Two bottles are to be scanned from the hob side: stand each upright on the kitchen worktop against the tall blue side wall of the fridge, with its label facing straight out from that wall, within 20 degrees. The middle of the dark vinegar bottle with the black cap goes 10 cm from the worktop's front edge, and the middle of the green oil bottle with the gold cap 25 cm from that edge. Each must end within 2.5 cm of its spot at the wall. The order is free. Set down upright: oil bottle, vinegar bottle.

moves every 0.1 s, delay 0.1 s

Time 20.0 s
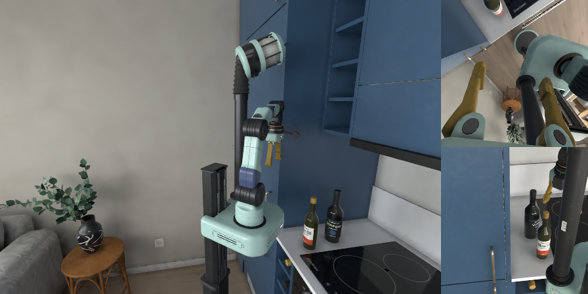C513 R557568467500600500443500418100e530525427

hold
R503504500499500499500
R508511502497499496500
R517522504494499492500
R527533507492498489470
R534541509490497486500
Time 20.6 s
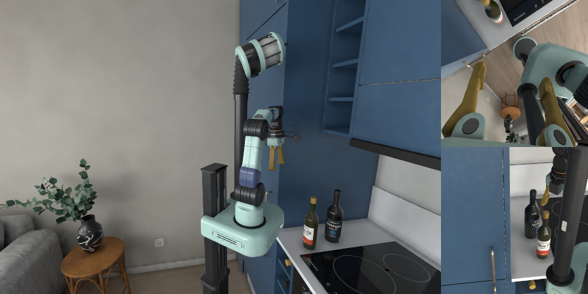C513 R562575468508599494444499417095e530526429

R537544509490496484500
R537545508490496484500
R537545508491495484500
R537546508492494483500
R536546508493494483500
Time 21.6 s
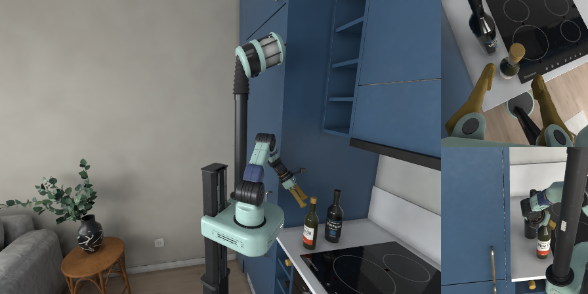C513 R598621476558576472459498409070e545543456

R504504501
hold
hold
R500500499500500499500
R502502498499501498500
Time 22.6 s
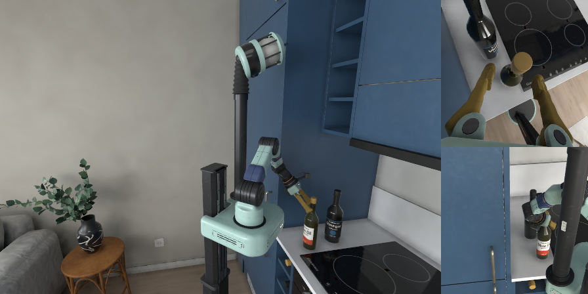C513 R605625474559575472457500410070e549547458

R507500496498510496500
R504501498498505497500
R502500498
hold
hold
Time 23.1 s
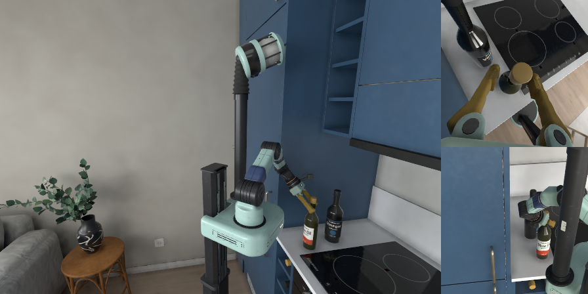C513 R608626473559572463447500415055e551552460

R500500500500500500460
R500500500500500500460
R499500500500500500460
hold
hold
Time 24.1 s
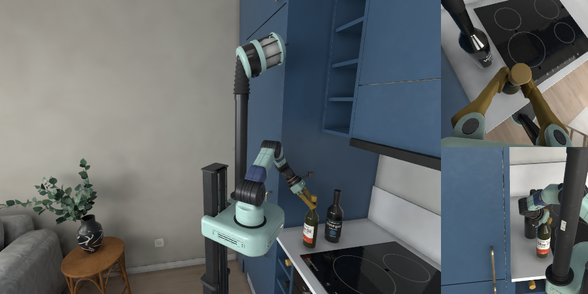C513 R608623473558573463447500415022e551551460

hold
hold
hold
R501498504500496500500
R504497508500492500500
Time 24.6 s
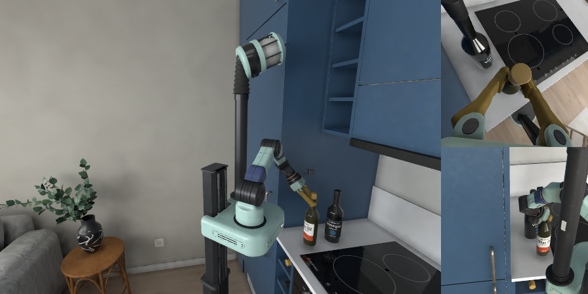C513 R608620473559572463447500415022e550549459

R508495513500486500500
R512495519500481500500
R516494525500477500500
R520493530500475500500
R522493534500474500500
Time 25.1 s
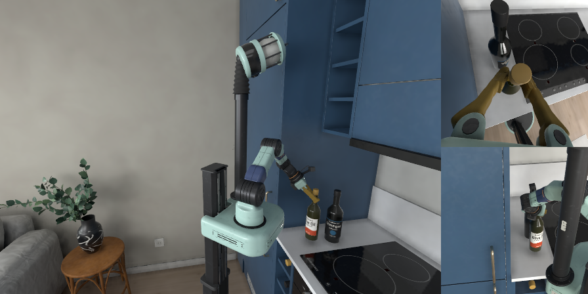C513 R615619483567572484477500403022e551548458

R523494535500473499500
R521495532501473499500
R518496529500473500500
R515498524500474500500
R512499519500474499500
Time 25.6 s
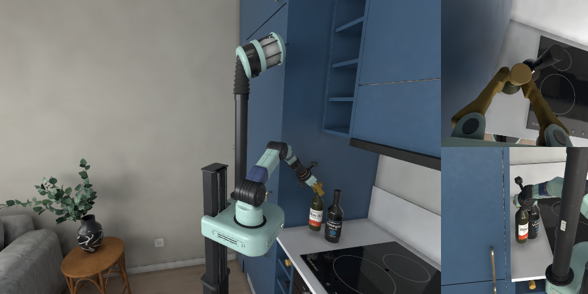C513 R627618500566573517525500403022e556551456

R509499514500476499500
R506499510500480499500
R505499507500483499500
R504500505500486499500
R504501505500486499500
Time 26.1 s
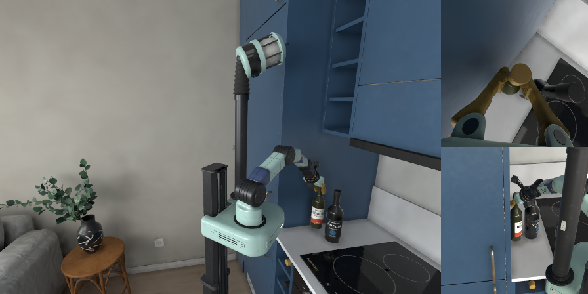C513 R631620507555573541559501419022e562555453

R504502505500485499500
R503506505499482499500
R502509505499480498500
R501507504500485498500
R500505501500492499500
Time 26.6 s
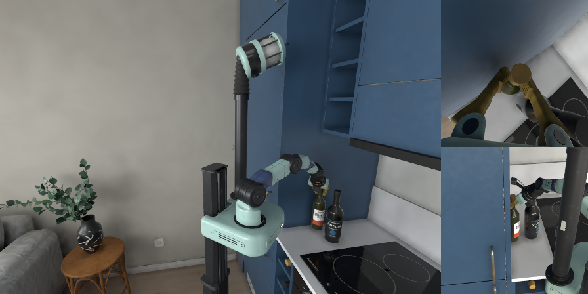C513 R633624511540573556581500441022e568563450

R498503499
R498500499
R498499499
hold
hold
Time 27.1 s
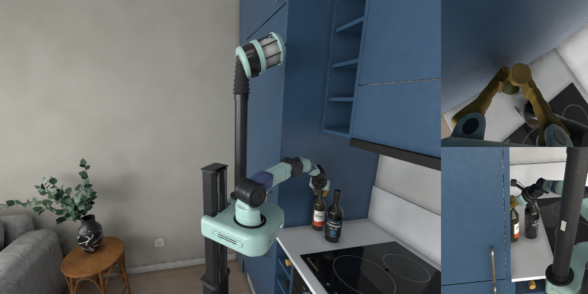C513 R633626511539572557583500444022e570567450

hold
R499501500500500500514
R498501500500500500512
hold
R499501500
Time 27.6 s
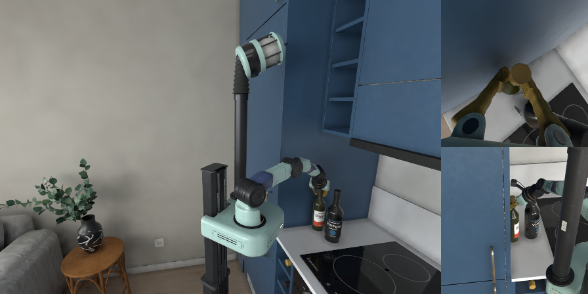C513 R633626511539572557583499444022e570567450

hold
hold
hold
hold
R500499499
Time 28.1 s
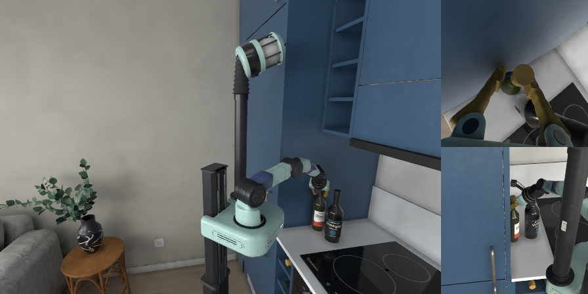C513 R633626511539572557583500444034e570567450

R499499497
R497498494
R494496491499501501500
R492495486498502502500
R489495478495504504500
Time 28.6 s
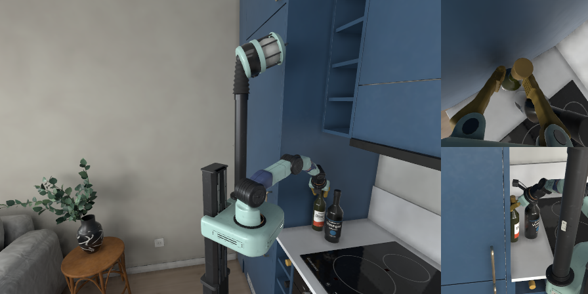C513 R631625508538573556583500444034e569564449

R487494472492508506536
R488493468490513509500
R491494467489517510500
R497494468491521508500
R503493472494524506500
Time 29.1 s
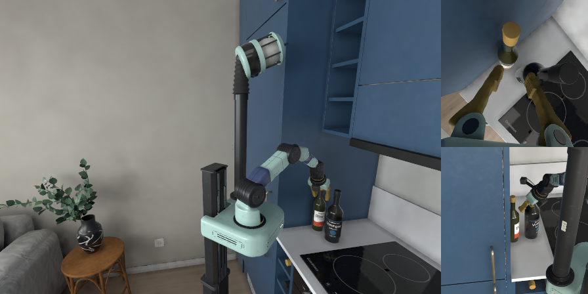C513 R626621493538585537569501427053e565552446

R509492478497524503500
R513493483499522500500
R514494489500517499500
R512496494500512499500
R507498497
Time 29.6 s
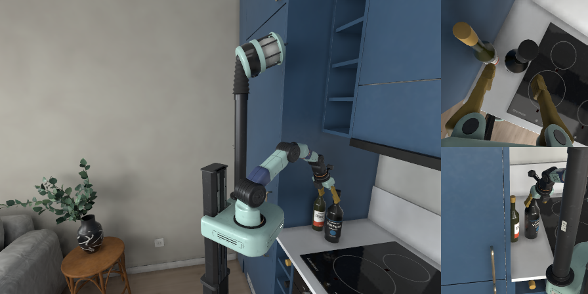C513 R631618484545587519538501407070e564550446

hold
hold
hold
R504502501500500499500
R509505503501500497500
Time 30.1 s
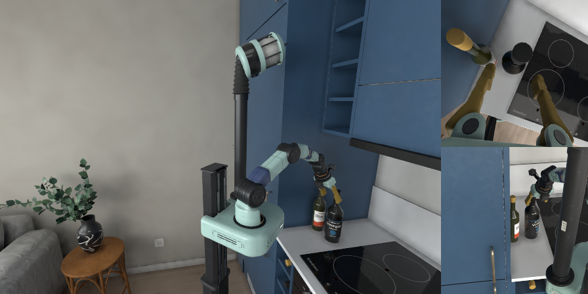C513 R633618483546587517535500406070e565552446

R515509505502499495500
R518511507502499494485
R517510506502499495500
R513508505502499496500
R508505503
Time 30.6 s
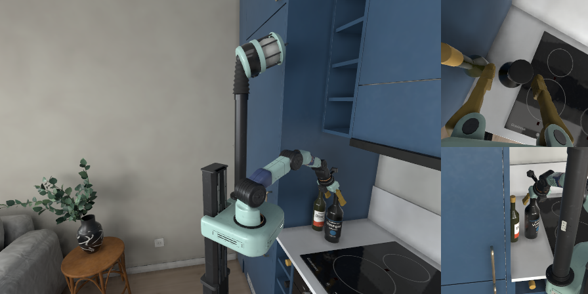C513 R641623487552583521536500407070e568559448

R505502501
hold
hold
hold
R500500500500500500460
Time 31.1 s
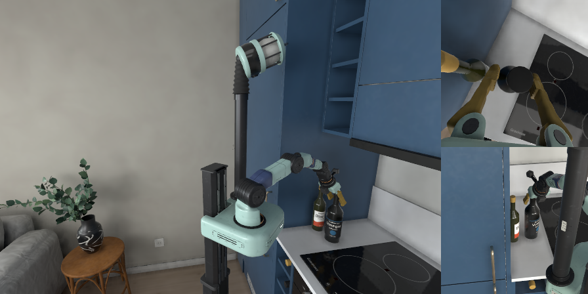C513 R642624487553582521537500407055e569562448

R500500500500500500460
R500500500500500500460
hold
R499498500
R500495500
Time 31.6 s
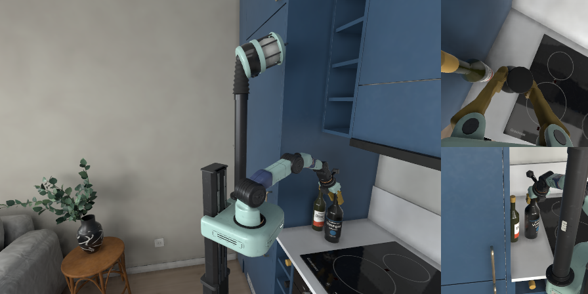C513 R643624487553582521537500407026e569562448

R500489500
R499482499
R498481499
R496485498
hold
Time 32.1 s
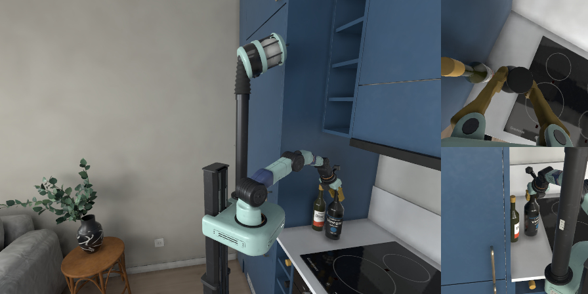C513 R643620488553583521537500407026e569560448

hold
hold
R495495495
R494495495
R489495496500498499500
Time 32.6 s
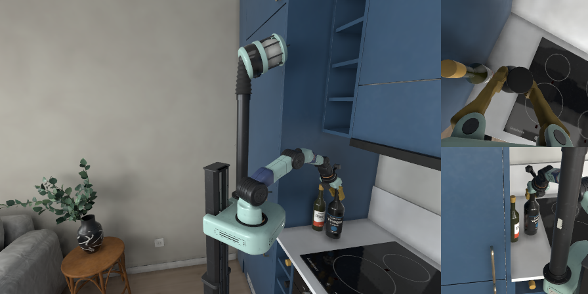C513 R644619488553582521537500407026e568558447

R483495497500495499500
R477494499500489500500
R472493499500484501500
R471492500499481500500
R471493502499478499500
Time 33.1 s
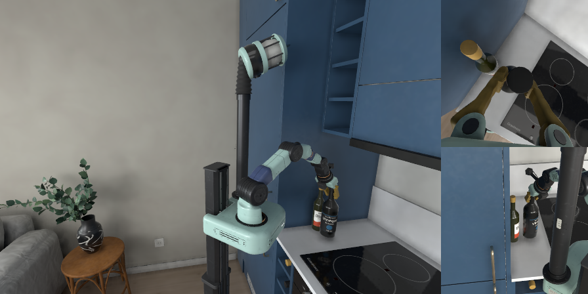C513 R636617489548582531553501415026e565550444

R470495504500476500500
R469496506500476500500
R466497509499477500500
R462499513499479500500
R459502516500485500500
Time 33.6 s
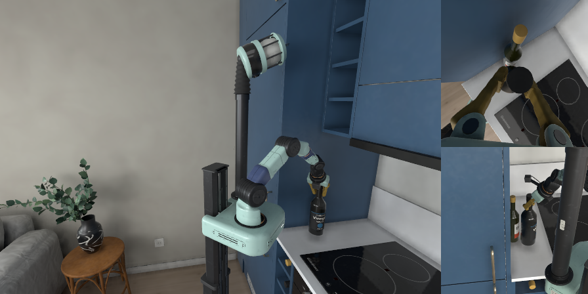C513 R620616493533582547582500443026e561544441

R459504518500492500500
R461507518500498501500
R465508516500502502500
R472509511500504502500
R480508506501504501500
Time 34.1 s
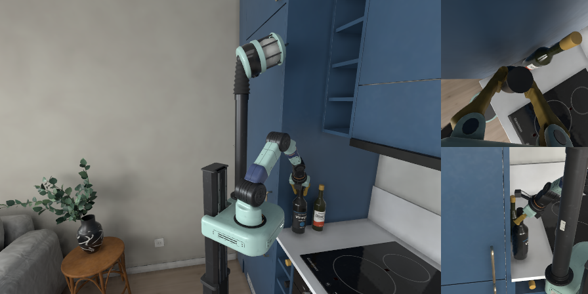C513 R601620502529582549586499449026e554540445

R488506501
R493503497500501500500
R496501496
R497500497
hold
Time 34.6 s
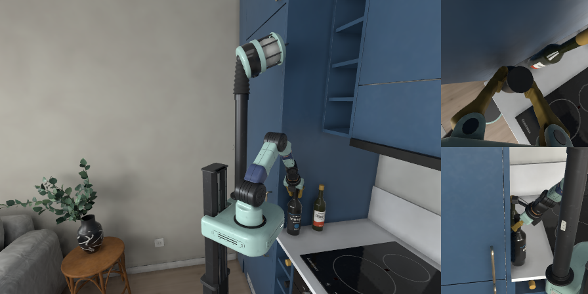C513 R597624503531582548584500446026e552541448

hold
hold
hold
R499500499500500500515
R499500499500500500513
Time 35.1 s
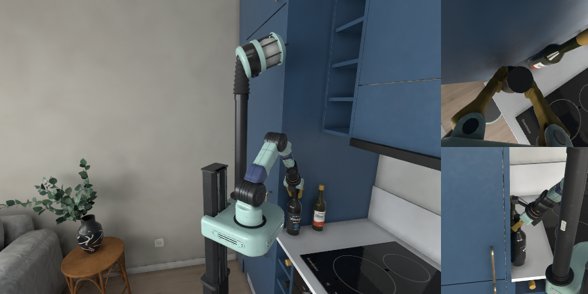C513 R597624504531582548584500446026e552541448

hold
hold
hold
hold
R498500498
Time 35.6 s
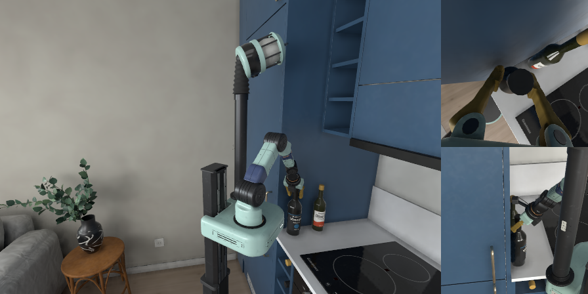C513 R597624504531582548584500446040e552541448

R497499496
R495499491
R492499485498501501500
R490499479496502501500
R489500474494503502500
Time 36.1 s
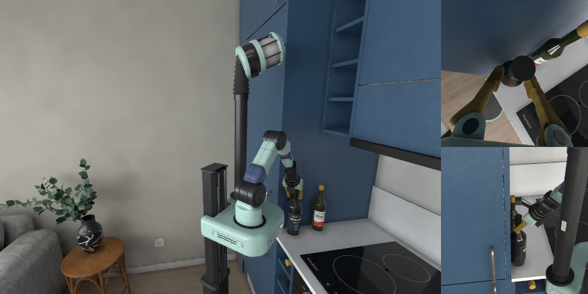C513 R594623499531583547584500446040e551539446

R490502475493505502540
R492502479494505501540
R495501484495504500540
R496500487495504499540
R496499490496504499540
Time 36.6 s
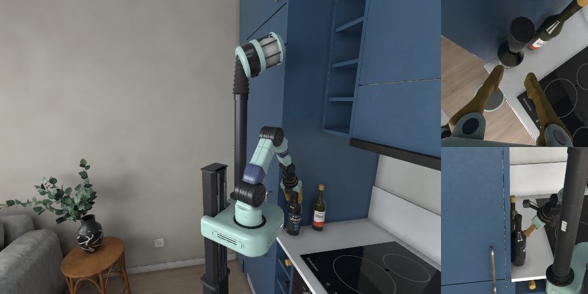C513 R590623488532587537580496440050e547534442

R495498492497504499539
R494498494498504498500
R493498496499504498500
R492497498500504498500
R490497498500503498500
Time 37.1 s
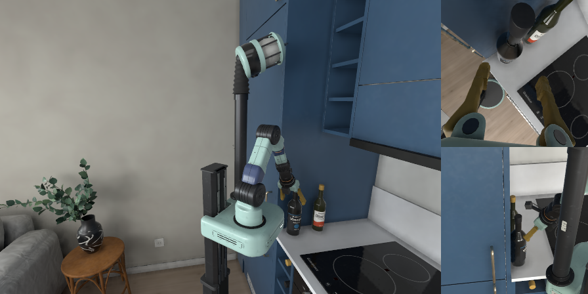C513 R587622485536588532576492436098e544532441

R490496498501503497500
R491496498503504496500
R493495499504504495500
R494494501506503495500
R495492503509502497500
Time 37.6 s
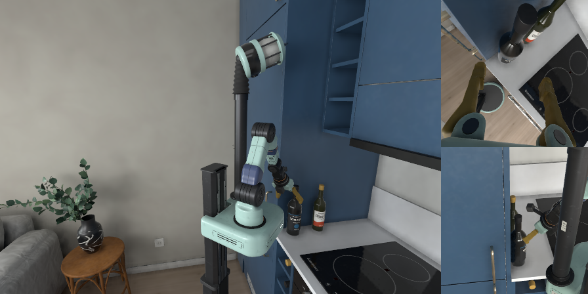C513 R583619484544584533572490431100e539530439

R495491505510501498500
R496493504510501499500
R496495503508500500500
R497497502505500501500
R498499501
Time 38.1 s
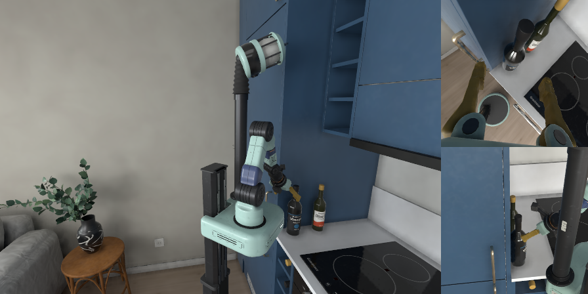C513 R580616486546576545570499429100e537528437

hold
hold
R500500500
hold
hold
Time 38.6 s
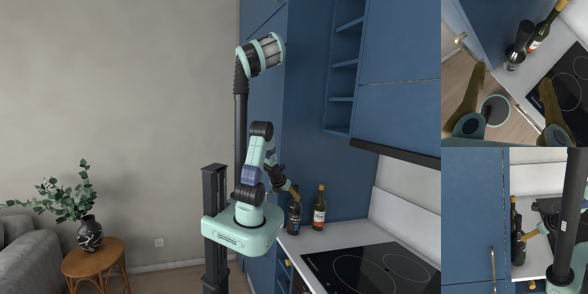C513 R580616487546576545570500429100e537528436

hold
hold
hold
hold
hold
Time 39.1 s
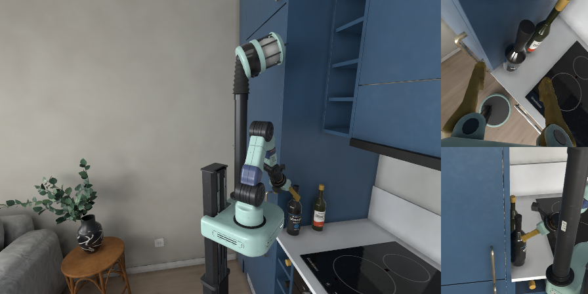C513 R580616487546576545570500429100e537528437

hold
hold
hold
hold
hold
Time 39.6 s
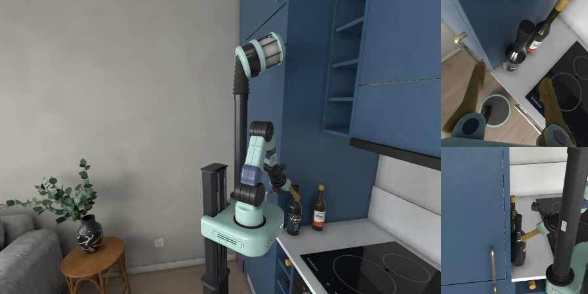C513 R580616487546576545570500429100e537528437

done
